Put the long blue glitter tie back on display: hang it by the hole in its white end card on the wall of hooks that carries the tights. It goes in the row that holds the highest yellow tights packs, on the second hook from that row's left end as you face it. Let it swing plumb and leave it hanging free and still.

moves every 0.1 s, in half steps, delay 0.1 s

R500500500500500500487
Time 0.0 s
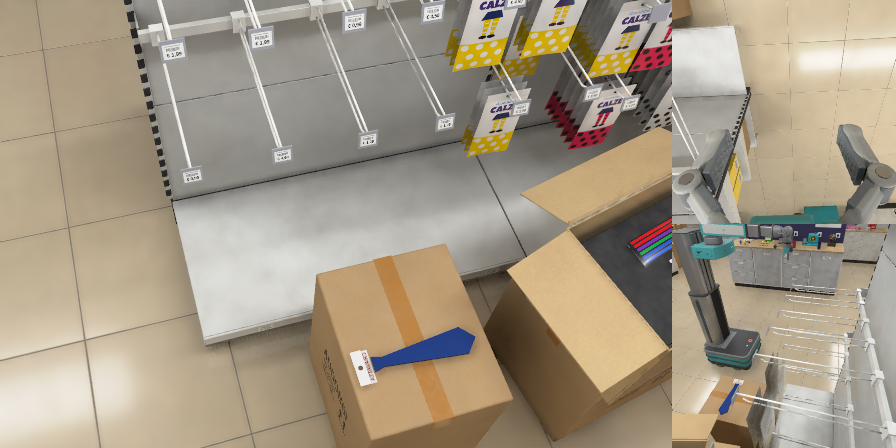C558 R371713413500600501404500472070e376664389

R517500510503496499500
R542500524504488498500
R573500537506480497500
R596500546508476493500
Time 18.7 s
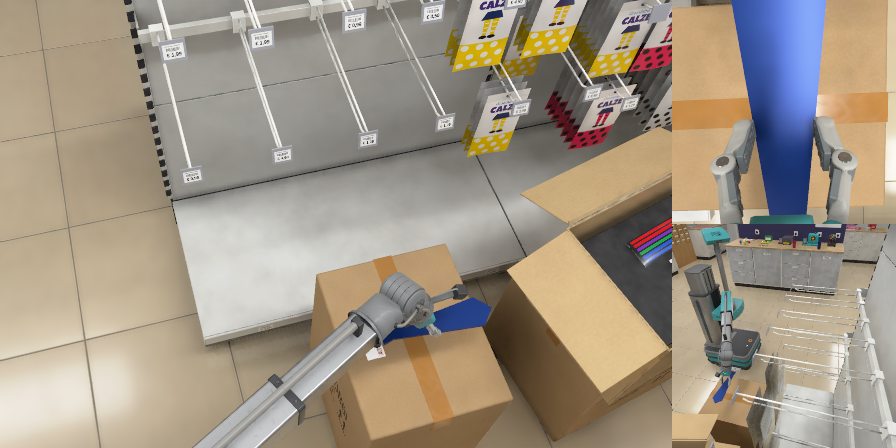C558 R573855411546588514529500404041e533811386

R500446500e500456500
R500446500e498456499
R500444500e498456499
R500444500e498456499
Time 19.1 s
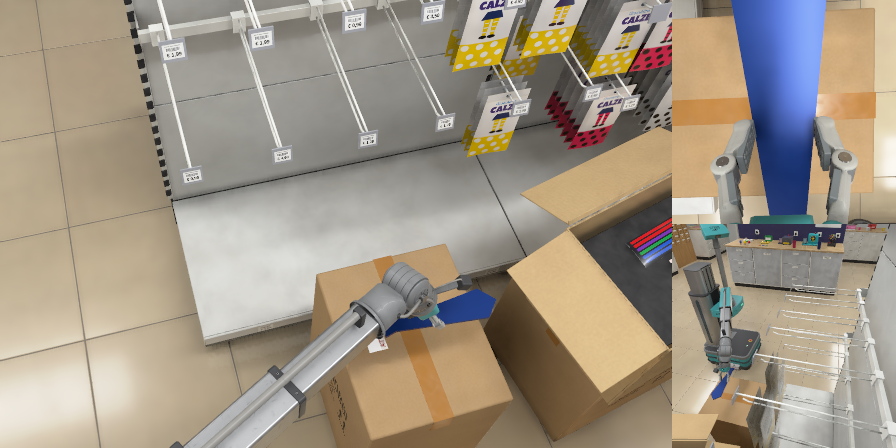C558 R573846411546588514529500404041e533803386

R500444500e498456499
R500444500e498456499
R500446500e500456500
R500446500e500456500
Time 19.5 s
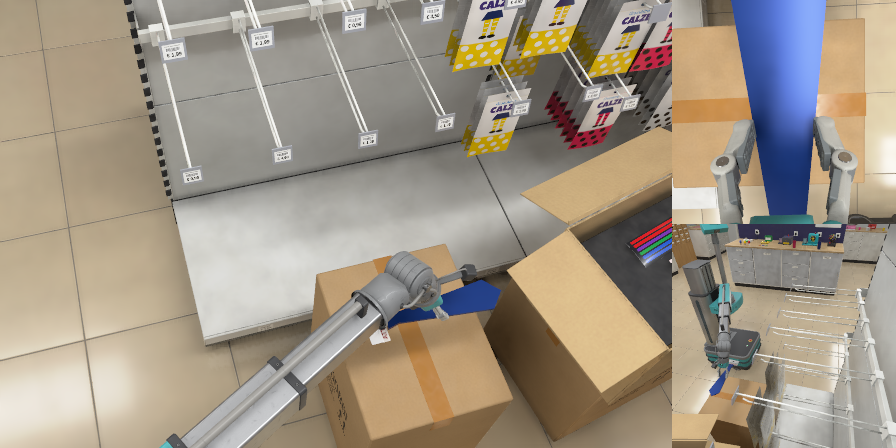C558 R573836411546588514529500404041e533793386

R500444500e500456500
R500444500e498456499
R500444500e498456499
R500444500e498456499
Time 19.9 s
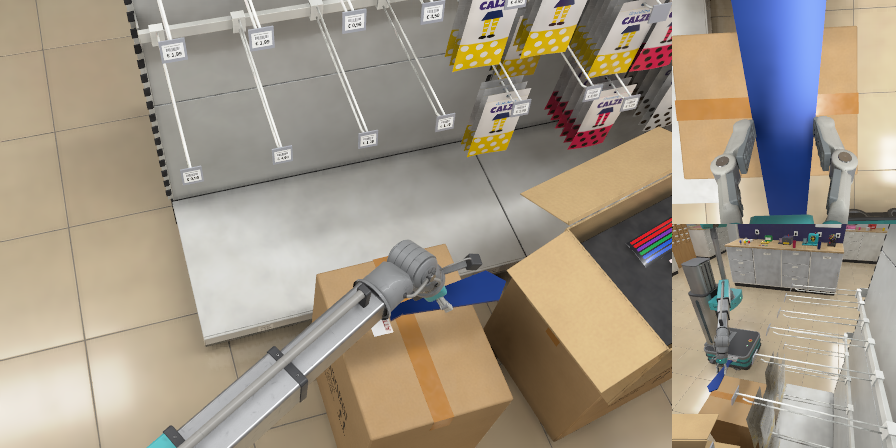C558 R573826411546588514529500404041e533783386

R500444500e498456499
R500446500e500456500
R500446500e500456500
R500444500e498456499
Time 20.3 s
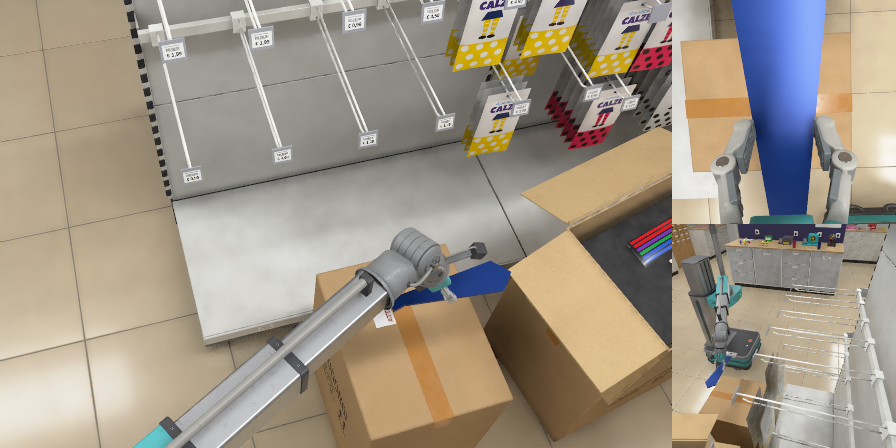C558 R573816411546588514529500404041e533773386

R500444500e498456499
R500444500e498456499
R500446500e500456500
R500444500e498456499
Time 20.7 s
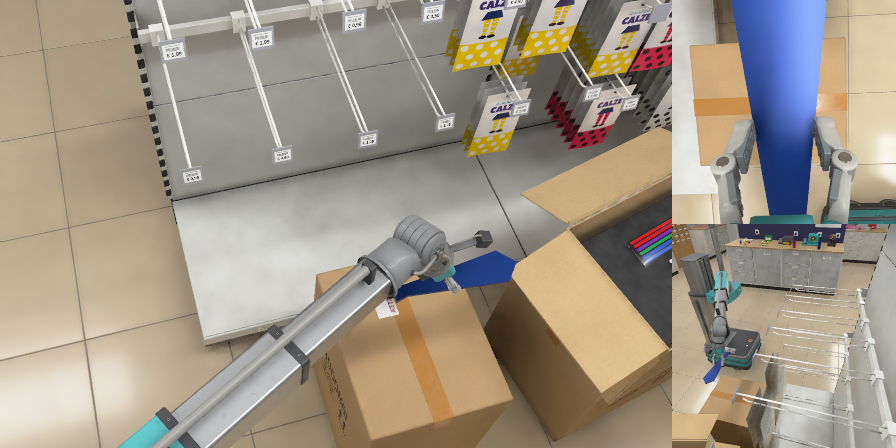C558 R573806411546588514529500404041e533763386

R500446500e500456500
R500446500e500456500
R500446500e500456500
R501448498e501456498
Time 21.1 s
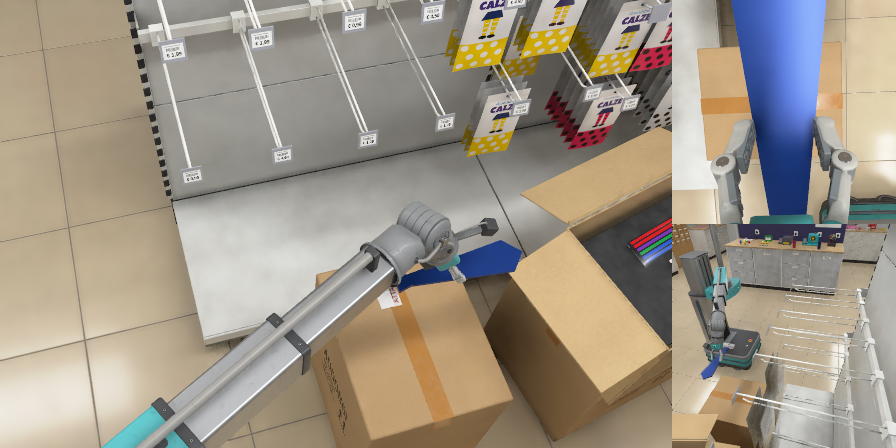C558 R573796411546588514529500404041e533753386

R499454497e503456499
R500462500e503460502
R500472500e502470501
R500482500e502482501
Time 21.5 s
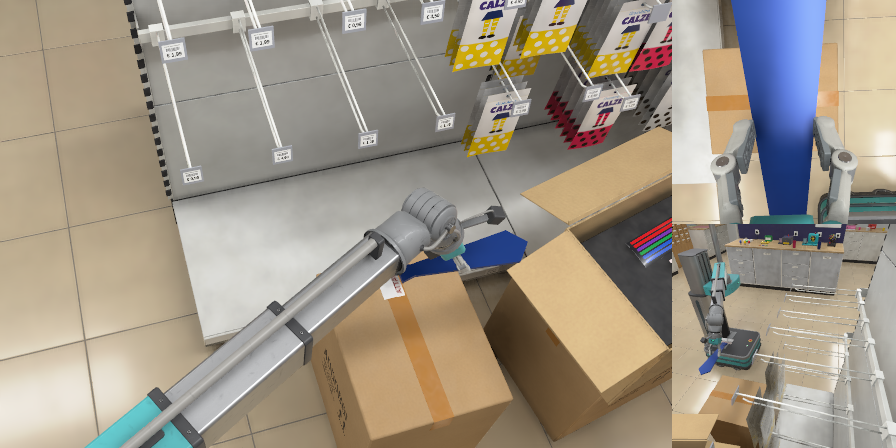C558 R573786411545588514529500404041e534743386

R500488500e500488500
hold
hold
hold
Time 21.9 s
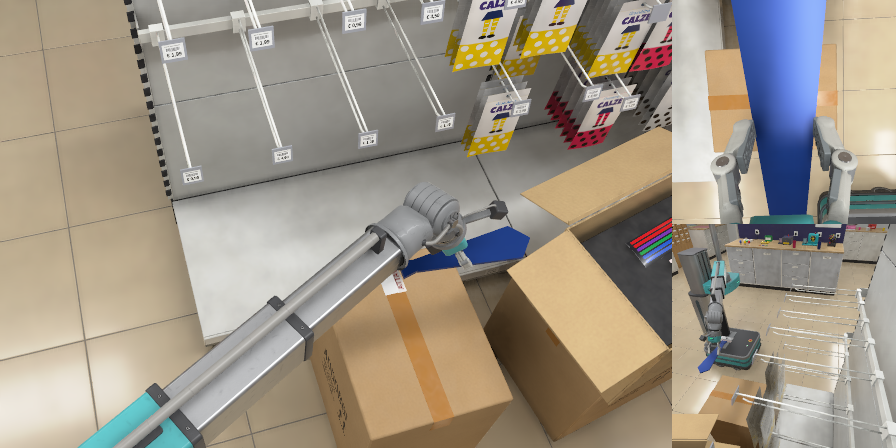C558 R573784411544589514529500404041e534741386

R485502510511510509500
R472506521524520518500
R459506532534530529500
R451504537540536535500
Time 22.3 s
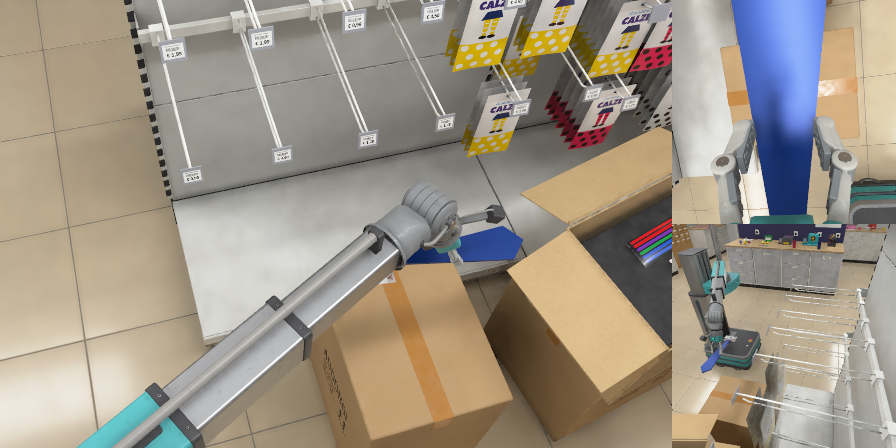C558 R568785414536591522515518403031e533741386

R448500539542538540469
R448494539541538542500
R513500489490490490500
hold
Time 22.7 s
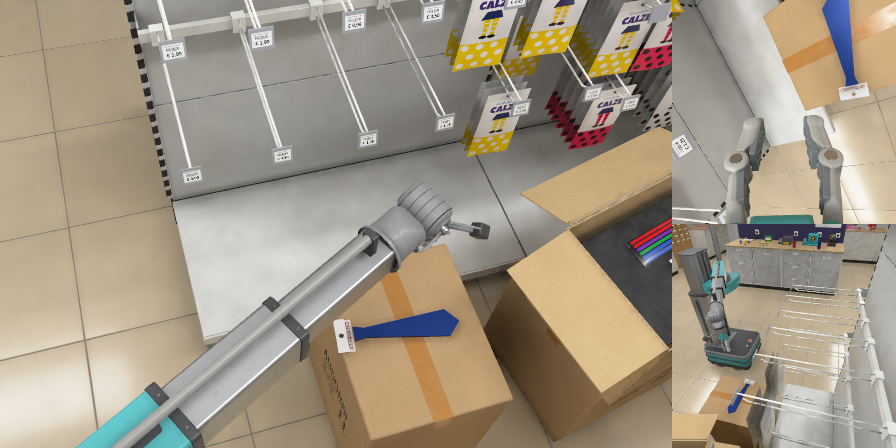C558 R561785419526591533496535406021e531741385

hold
hold
hold
R476496509483496481540
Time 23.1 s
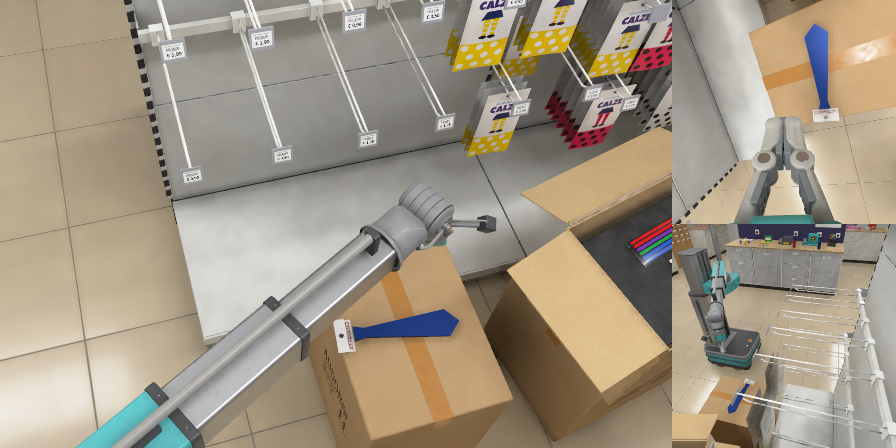C558 R564786417530591529503530405000e532741385

R449488521467492461540
R433476528463490451540
R441468526467490453540
R463476516480494470540
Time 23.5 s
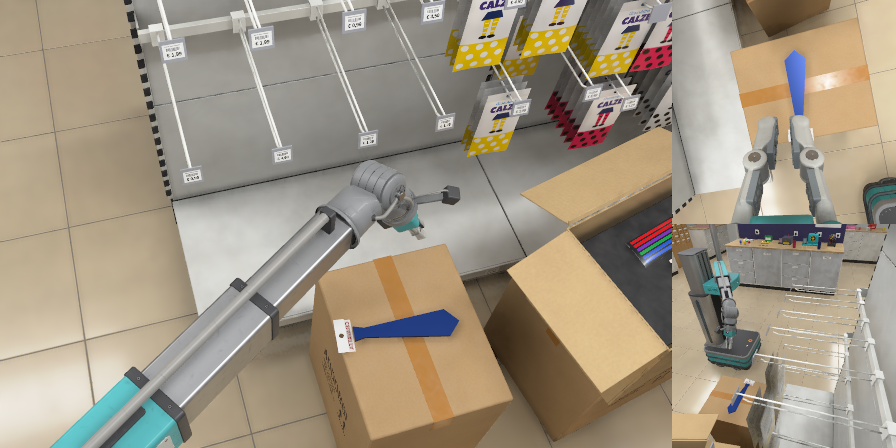C558 R552781422556582511515503401016e510741397

R487490506493498489540
R501498498499500497500
hold
hold
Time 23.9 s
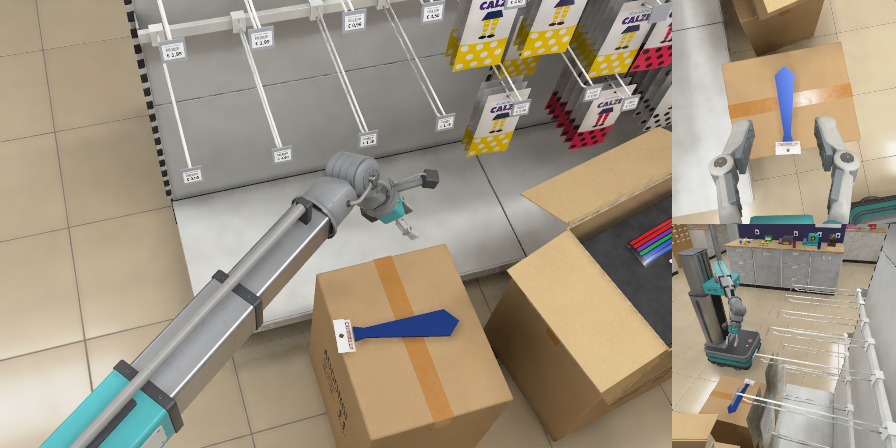C558 R550780423560580509515499401047e507741398

R502502501
R500510500e502510501
R500524500e500524500
R500540500e502536501
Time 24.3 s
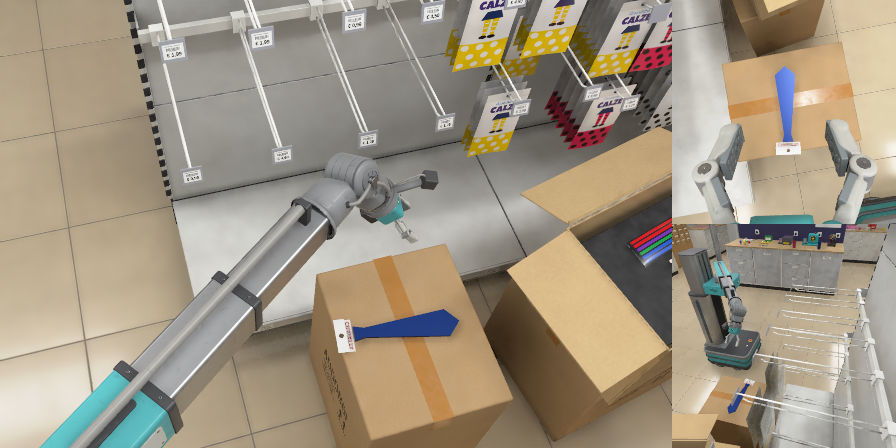C558 R550781423560580509515499401056e507742398

R500554500e505544503
R500560500e506546501
R500556500e503544502
R500552500e502544501
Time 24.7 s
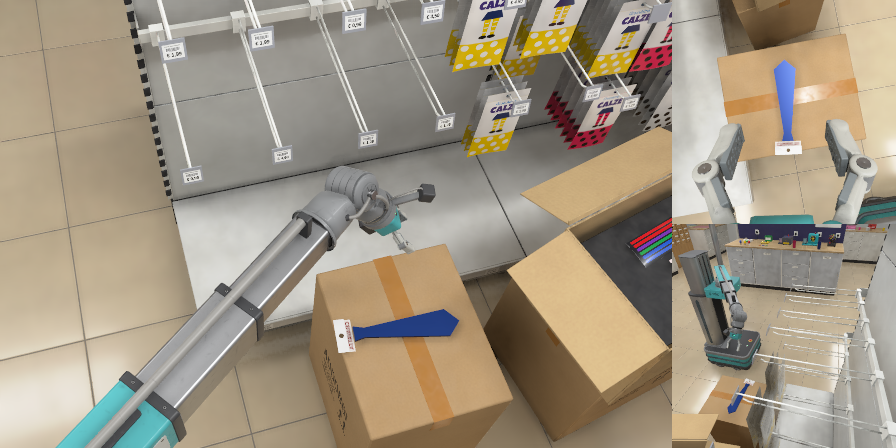C558 R550792423558581509515499401056e507751398

R500552500e500544500
R500554500e502544501
R500550500e500544500
R500542500e496544500
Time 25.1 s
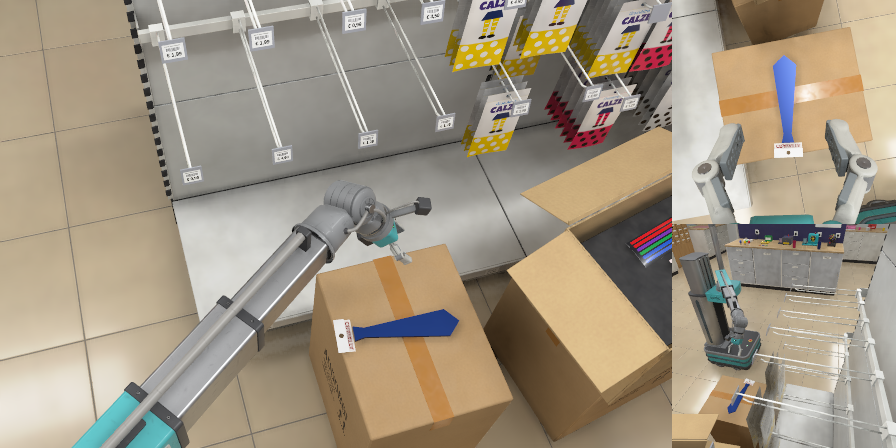C558 R550802423559581509515500401056e507761398

R500526500e496528500
hold
hold
hold
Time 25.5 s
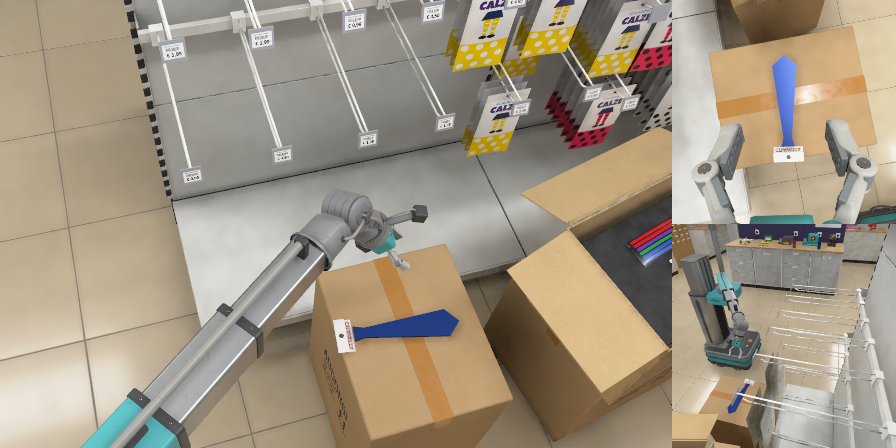C558 R550806423560580509515500401056e507767398

R500502500
R500510500e500510500
R500518500e500518500
R500526500e500526500
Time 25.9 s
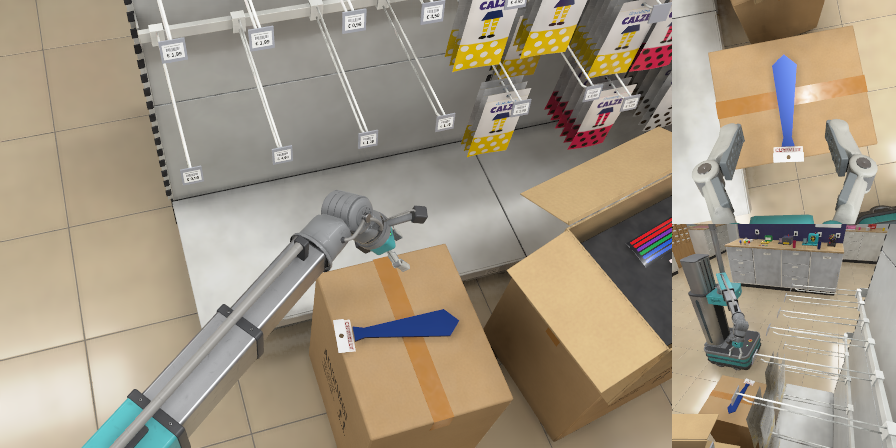C558 R550807423560580509515500401056e507768398

R500534500e500534500
R500540500e500540500
R500546500e502542501
R500552500e503544502
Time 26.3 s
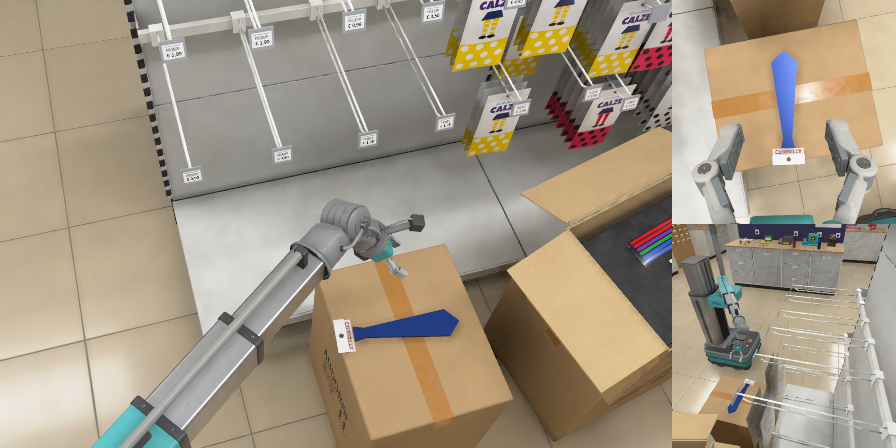C558 R550815423560580509515500401056e507775398

R500558500e506544501
R500556500e503544502
R500554500e502544501
R498554499e502544501
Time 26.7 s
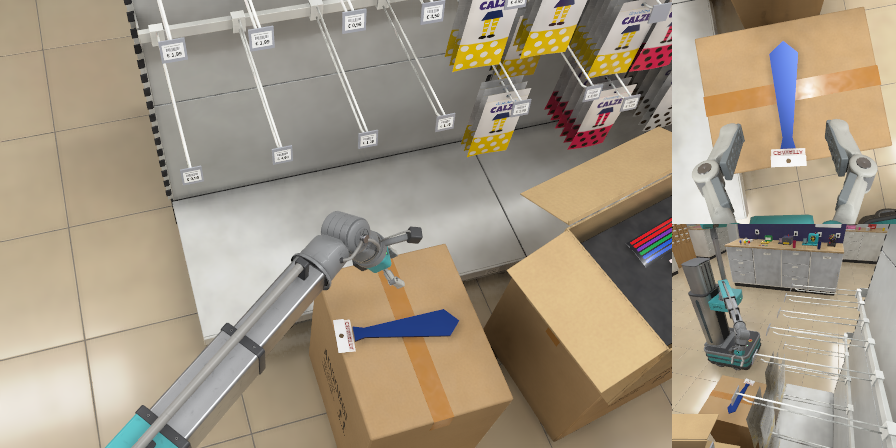C558 R550827423558581509515499401056e507787398

R500554500e500544500
R500552500e500544500
R500552500e500544500
R500552500e500544500
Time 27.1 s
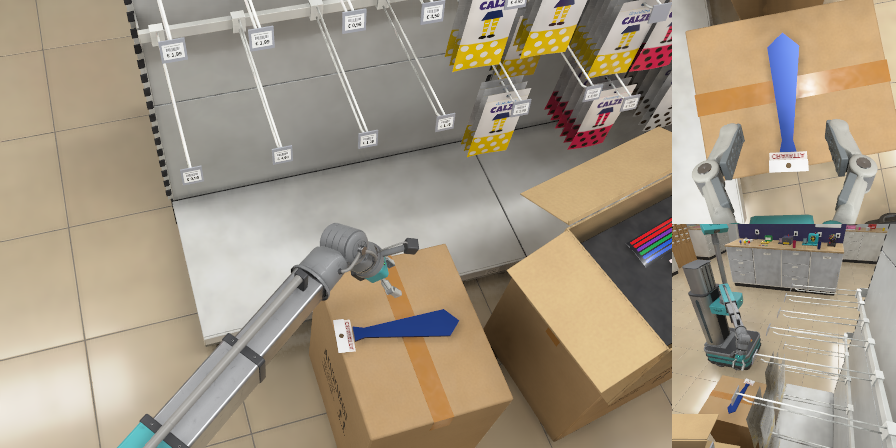C558 R550837423559581509515500401056e507797398

R500554500e502544501
R500554500e502544501
R500554500e502544501
R500554500e502544501
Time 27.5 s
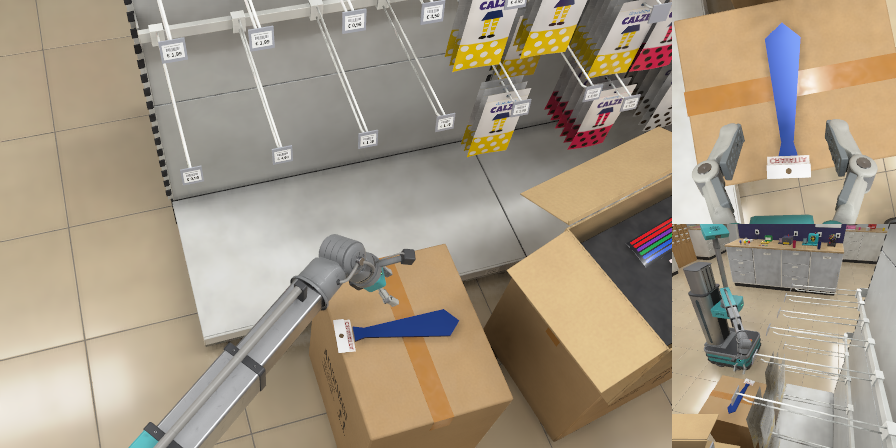C558 R550846423558581509515500401056e507805398

R500554500e502544501
R500554500e502544501
R500554500e502544501
R500554500e500544500
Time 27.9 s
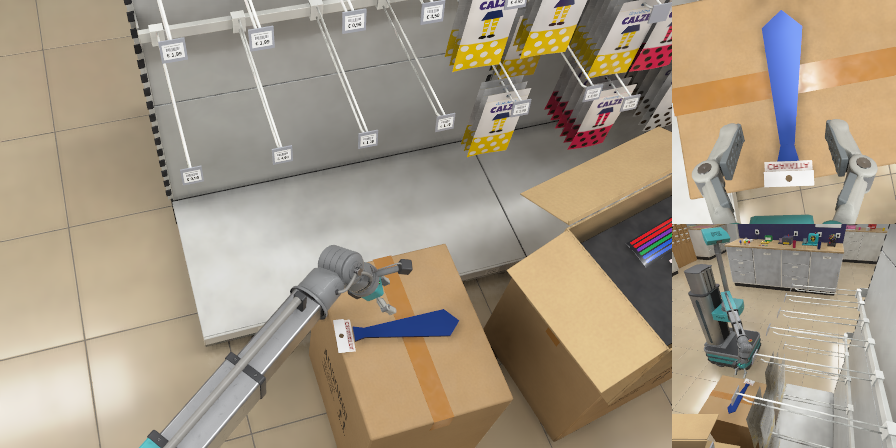C558 R550856423558581509515500401056e507815398

R500552500e500544500
R500552500e500544500
R498554499e500544500
R498554499e502544501
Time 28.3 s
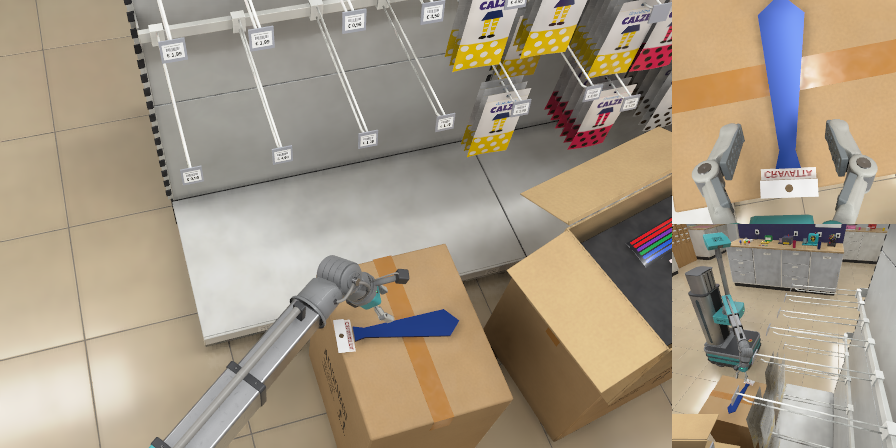C558 R550866423559581509515500401056e507825398

R500554500e502544501
R500552500e502544501
R500552500e502544501
R500554500e502544501
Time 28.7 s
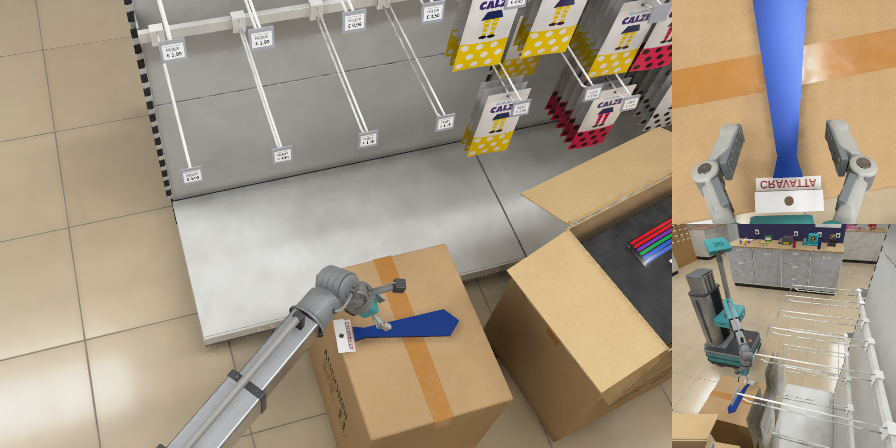C558 R550877423559581509515500401056e507837398

R500554500e503544502
R500552500e502544501
R500546500e497544501
R500538500e496542500
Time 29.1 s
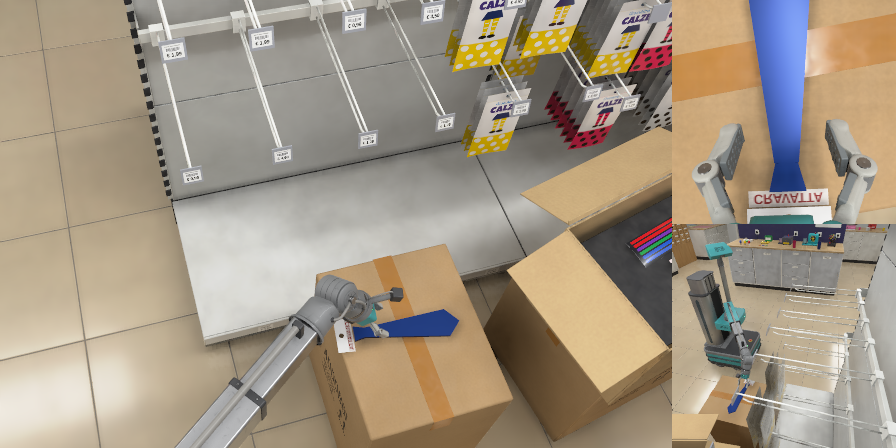C558 R550885423559580509515500401056e507845398

R500528500e497530501
R500518500e500518500
R500508500
hold
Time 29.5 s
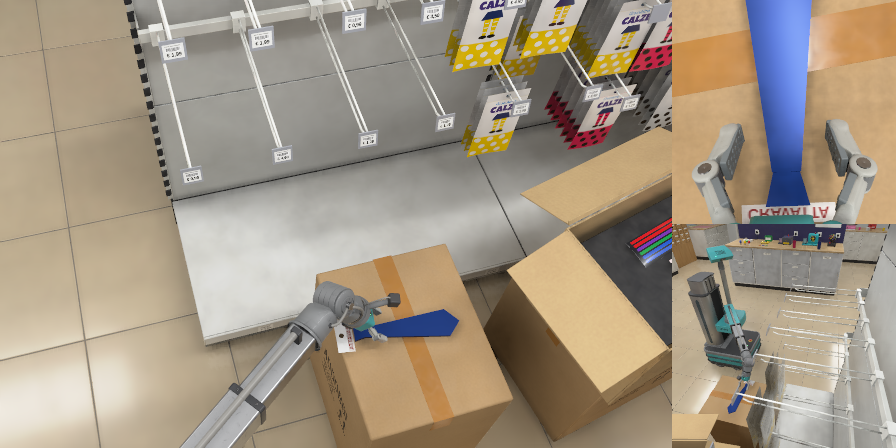C558 R550891423560580509515500401056e506852398

hold
R508500502
R517502503499500502500
R526504503501500503500
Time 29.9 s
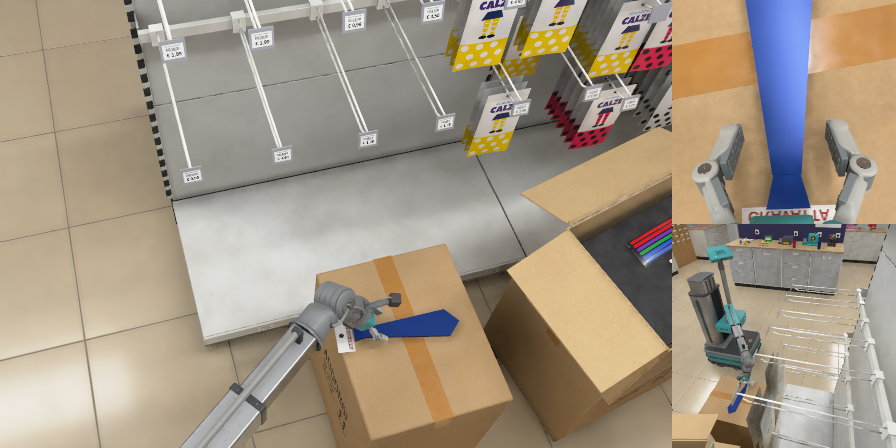C558 R551891423560580509515499401056e507852398

R528504504500500504500
R529508505500500507500
R529510505499500509500
R528510504498500511500
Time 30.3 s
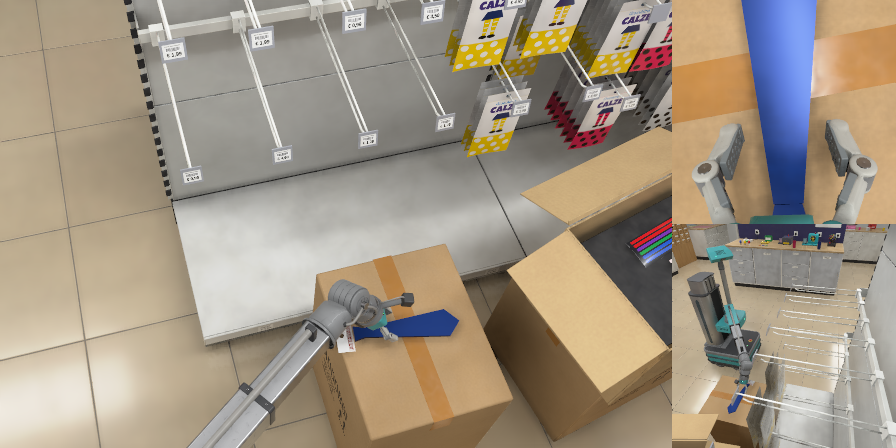C558 R558893424555583509515500401056e516852400

R526512503498500512500
R521512503498498515500
R515512502498500515500
R509508501498500512500
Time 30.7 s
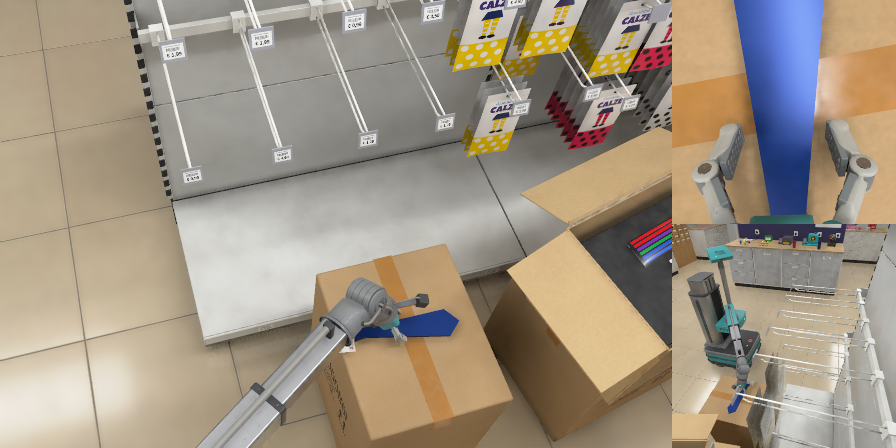C558 R562895425548587508516500401056e522852401

R506506501499500509500
R502502501500500504500
R500502500
hold
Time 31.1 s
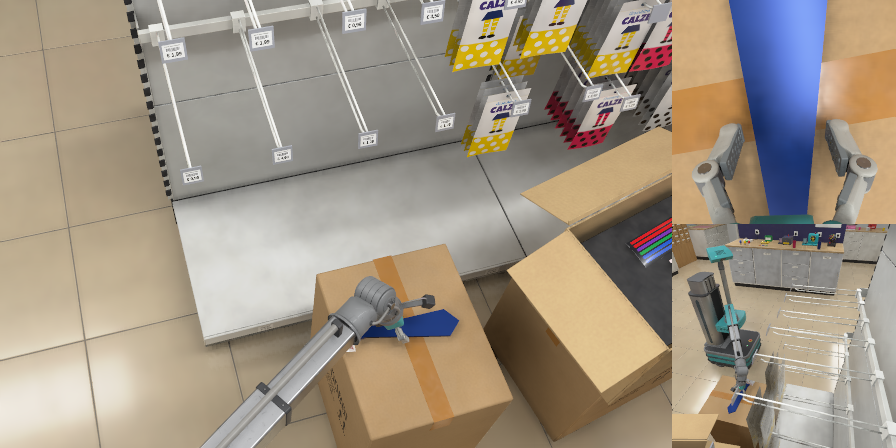C558 R563896425543590507516500401056e527852402

hold
R500498500500500500460
R500500500500500500460
R500500500500500500460
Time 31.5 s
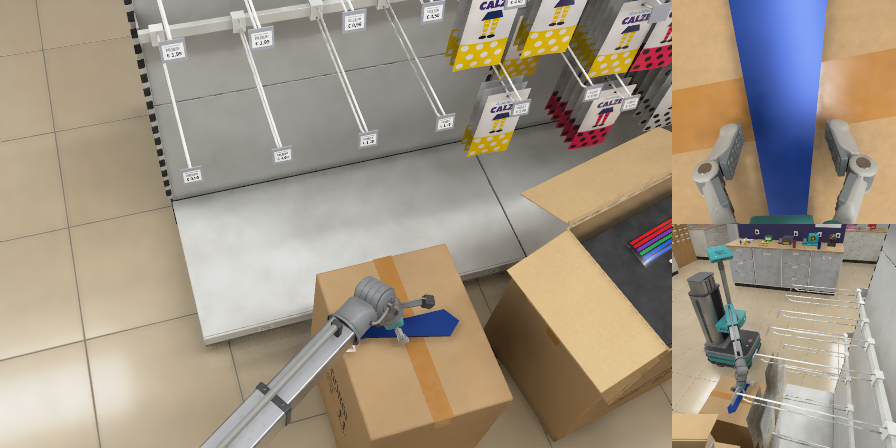C558 R563896425543590507516500401055e526852402

R500500500500500500460
R500498500500500500460
R500498500500500500490
R500500500500500500490
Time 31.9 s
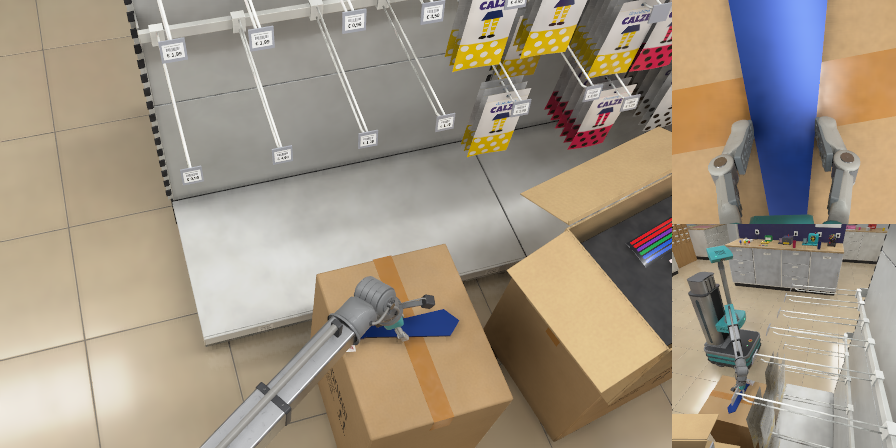C558 R563896425543590507516500401043e526852402

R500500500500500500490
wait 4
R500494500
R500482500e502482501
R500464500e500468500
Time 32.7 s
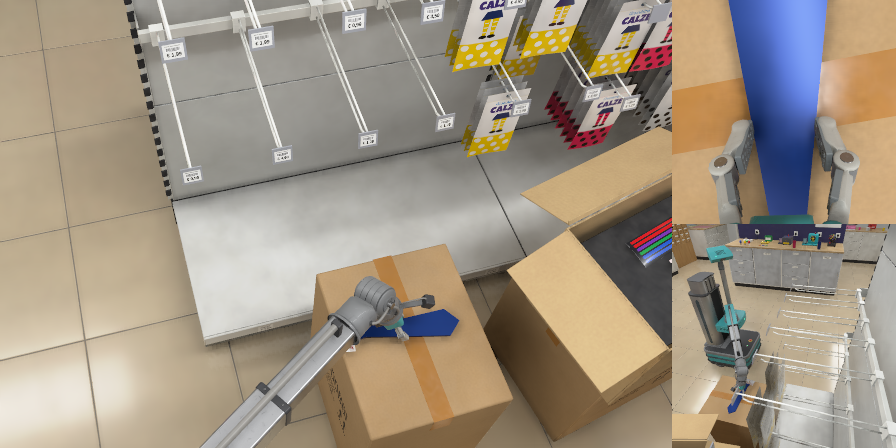C558 R563896425543590507516500401042e526852402

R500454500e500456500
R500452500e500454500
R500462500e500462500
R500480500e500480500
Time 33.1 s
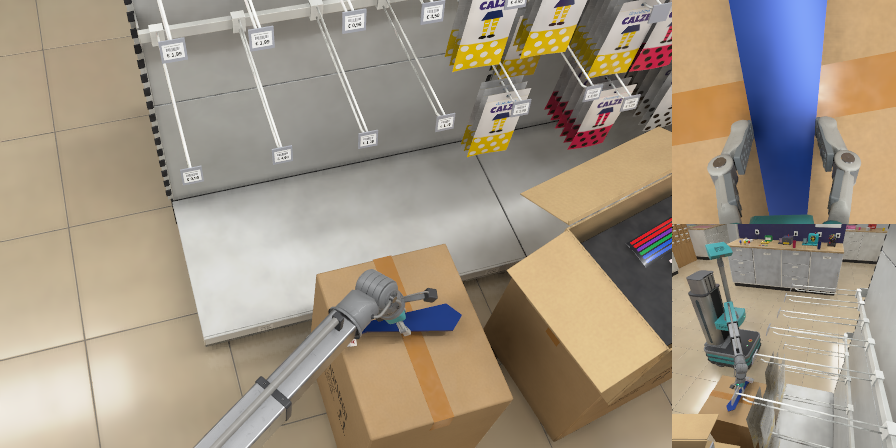C558 R563887425543590507516500401044e527843402

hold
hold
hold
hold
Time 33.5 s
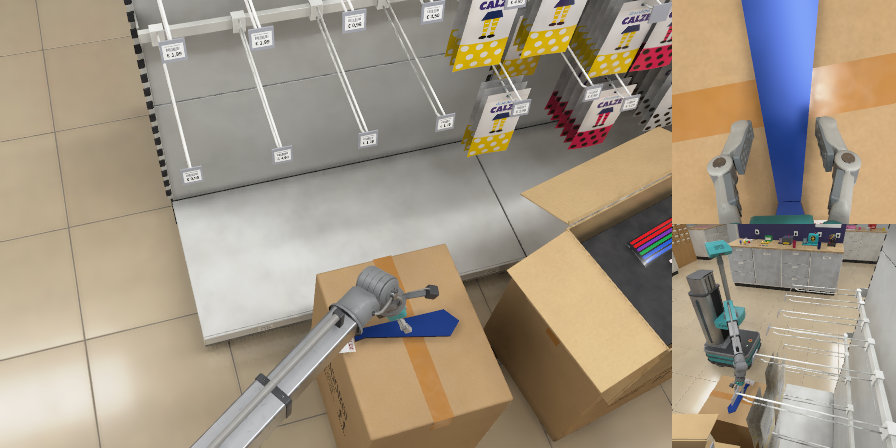C558 R563885425543590507516500401044e527841402

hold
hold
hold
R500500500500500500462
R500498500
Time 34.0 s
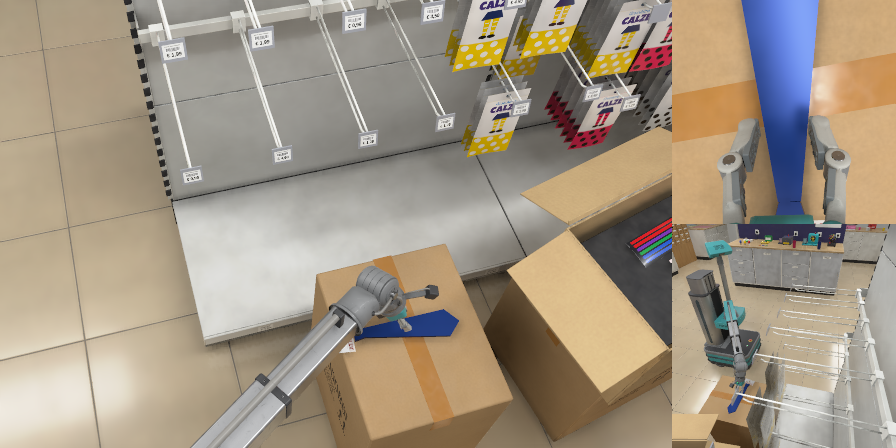C558 R563885425543590507516500401033e527841402

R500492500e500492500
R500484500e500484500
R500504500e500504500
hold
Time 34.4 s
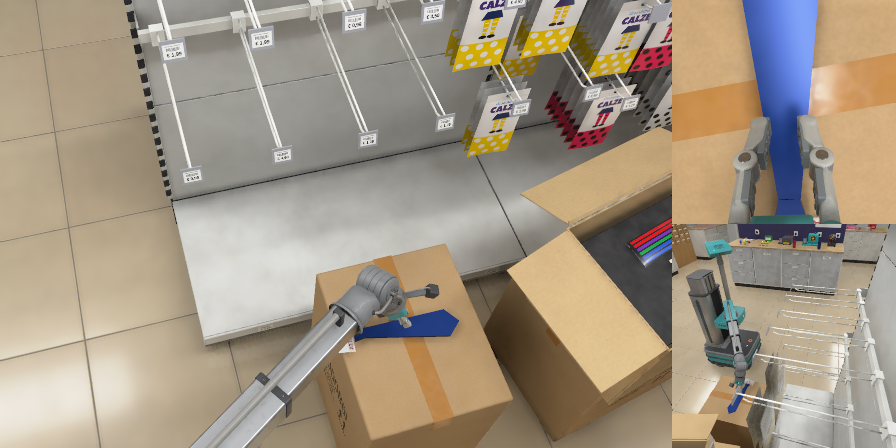C558 R563883425543590507516500401014e526839402

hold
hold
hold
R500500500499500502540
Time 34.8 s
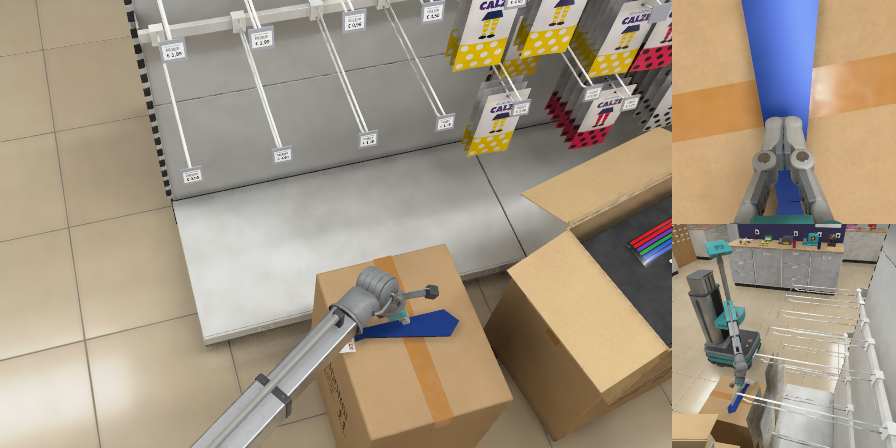C558 R563885425543590507516500401000e527841402

R498502499501500503540
R498502499500500504540
R498504499499500506540
R497504501498500508540
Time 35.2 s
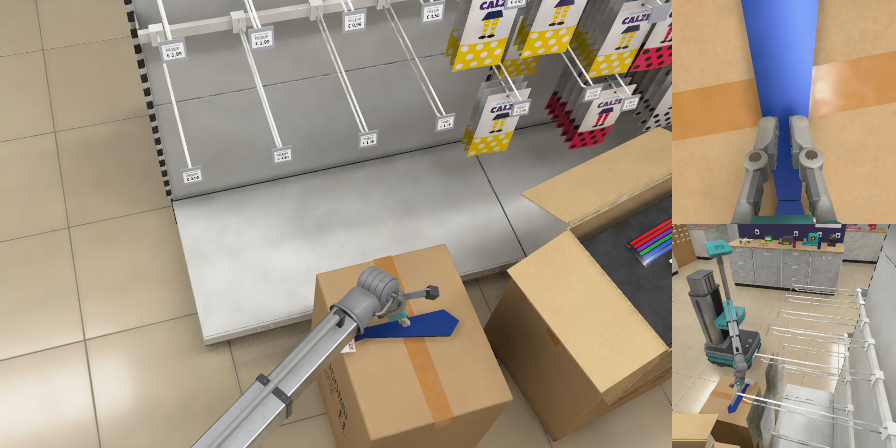C558 R563885425541591507516500401016e528841402

R497504501499500506537
R498504499499500506500
R498502499
R498500499501500503500
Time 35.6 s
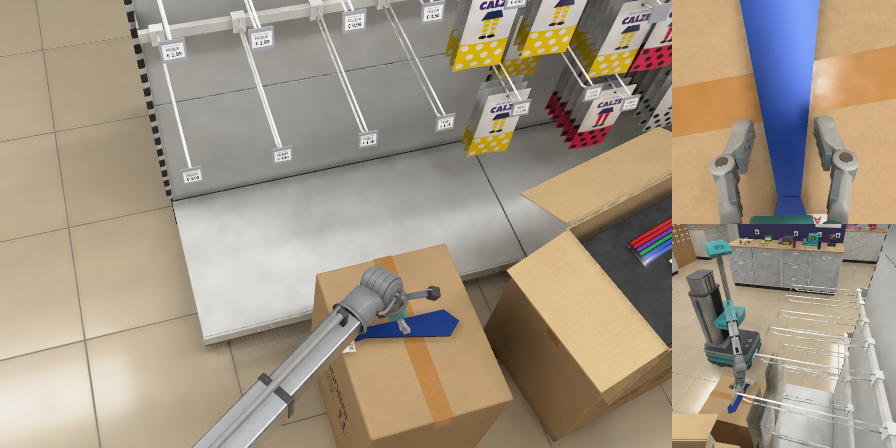C558 R563886425537593506516500401046e529841403

hold
R500500500499500502500
hold
hold
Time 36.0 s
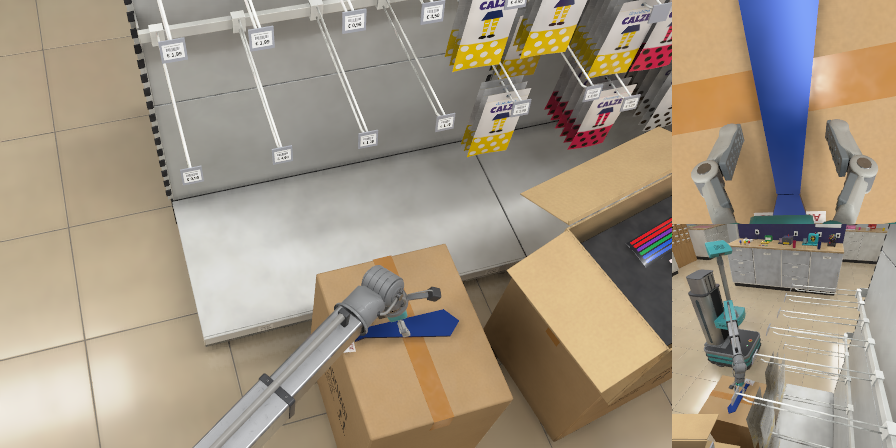C558 R563886425536593506516500401057e529841403

R500500500
hold
R500510500e500510500
R500526500e498528499
R500542500e500540500
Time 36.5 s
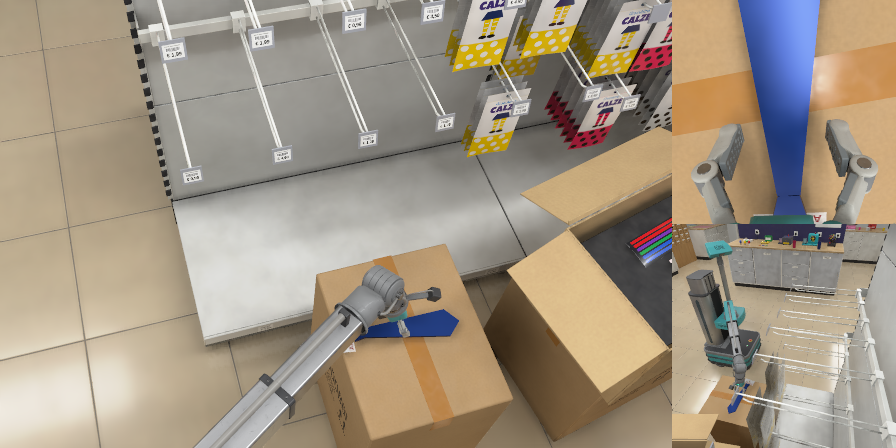C558 R563888425535593505516500401057e529841403

R500546500e500544500
R500538500e498538499
R500520500e498520499
hold
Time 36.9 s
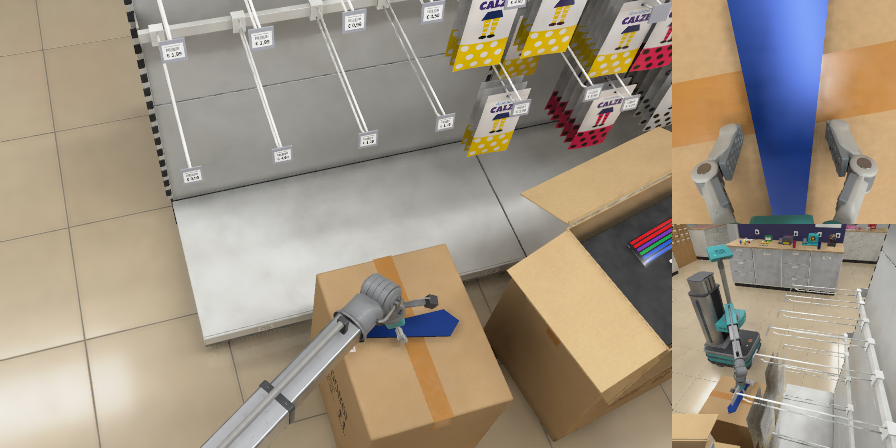C558 R563896425535593505516500401057e529850403

hold
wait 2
R500500500500500500460
R500500500500500500460
R500500500500500500460
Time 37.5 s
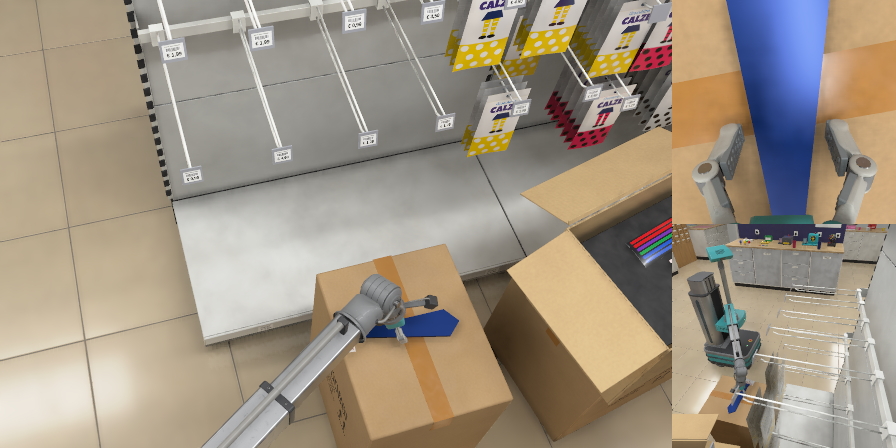C558 R563896425535593505516500401054e529851403

R500500500500500500460
R500500500500500500460
R500500500500500500490
R500500500500500500490
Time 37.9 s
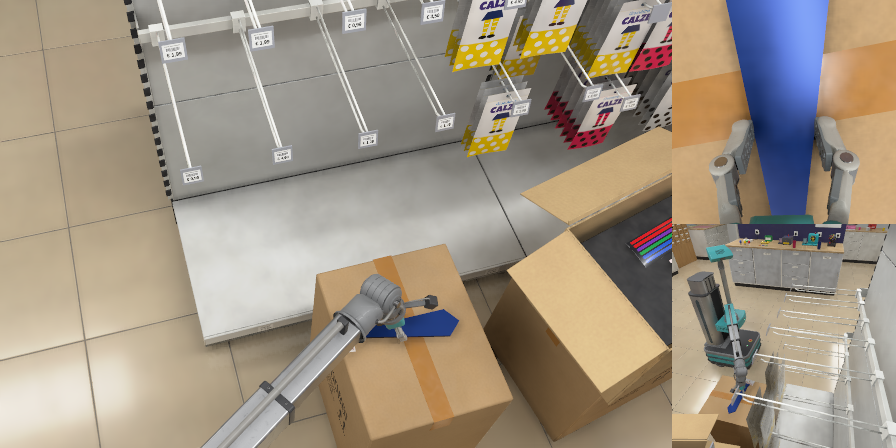C558 R563896425535593505516500401042e529851403

R500500500500500500490
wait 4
R500498500
R500486500e500486500
R500468500e500470500
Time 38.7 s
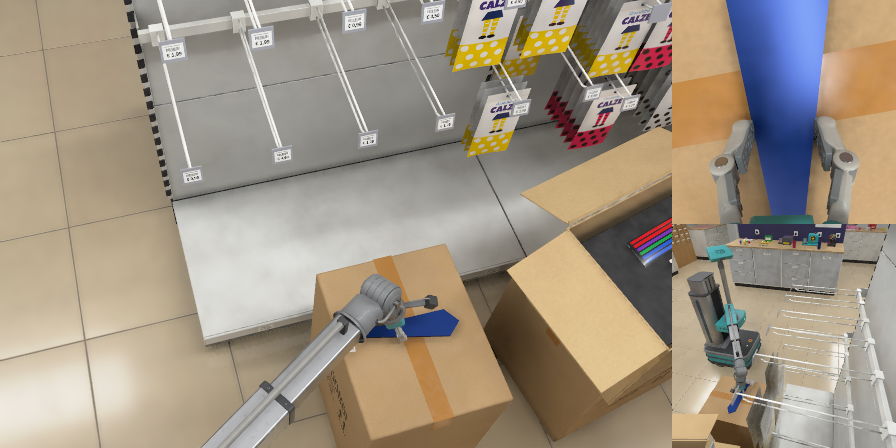C558 R563896425535593505516500401042e529851403

R500456500e498458499
R500452500e498456499
R500458500e500460500
R500474500e500474500
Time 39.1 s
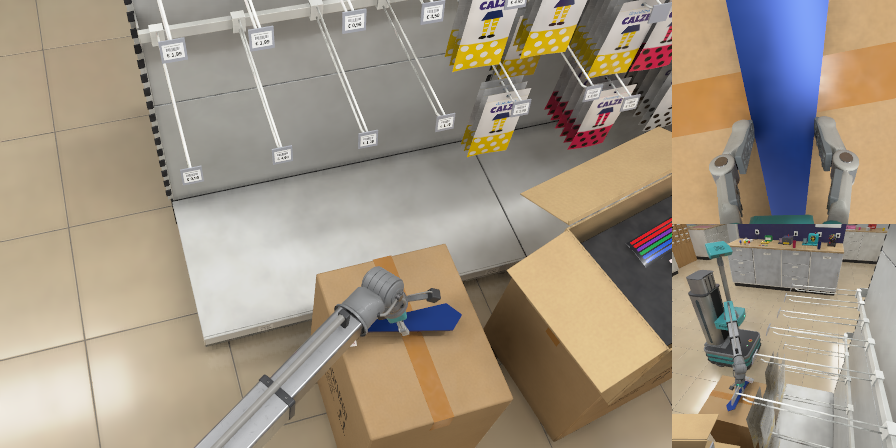C558 R563886425535593505516500401042e529841403

hold
hold
hold
hold
hold
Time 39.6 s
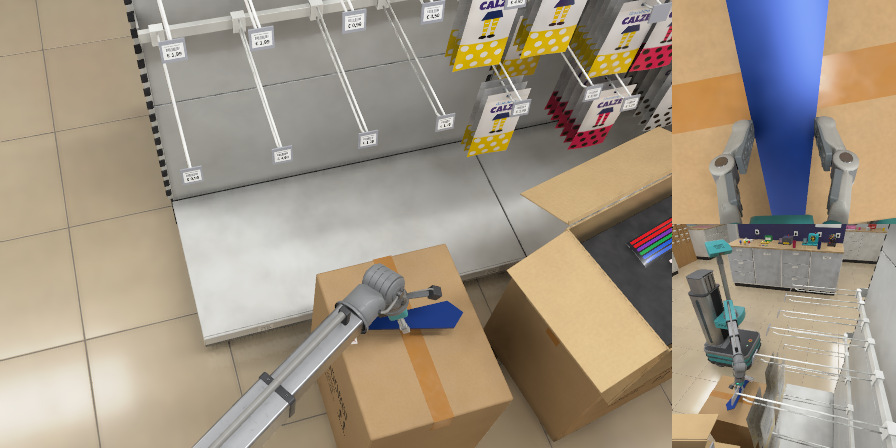C558 R563885425535593505516500401042e529840403

R500496500
R500490500e498490499
R500482500e498482499
R500474500e498476499
R500468500e498470499
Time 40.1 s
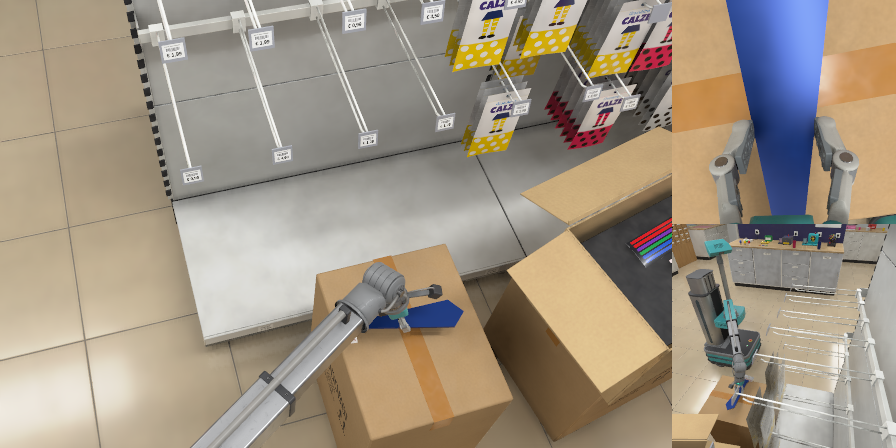C558 R563883425535593505516500401042e529838403

R500462500e498464499
R500456500e498458499
R500450500e497456498
R500444500e495456497
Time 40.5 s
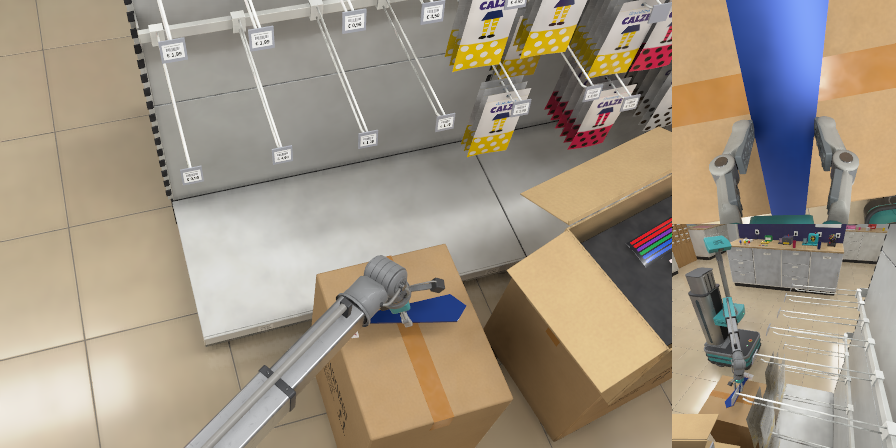C558 R563875425535593505516500401042e529830403

R500440500e492456498
R500442500e495456497
R500444500e498456499
R500444500e498456499
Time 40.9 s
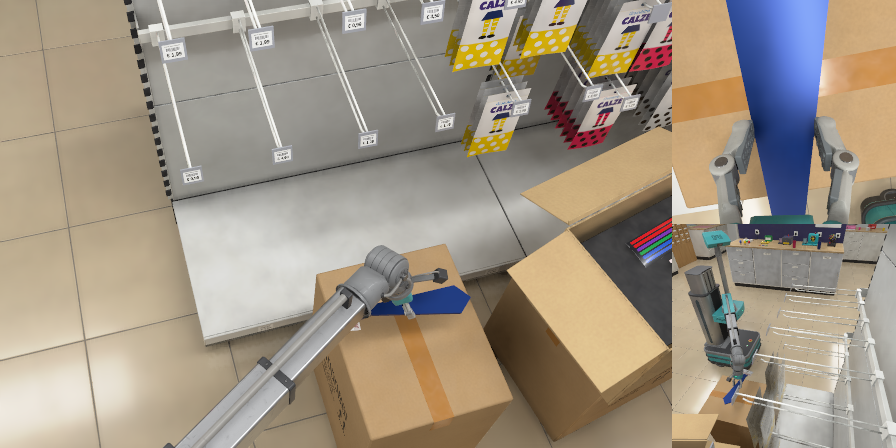C558 R563864425537593506516500401042e529817403

R500444500e498456499
R500444500e498456499
R500442500e497456498
R500442500e497456498
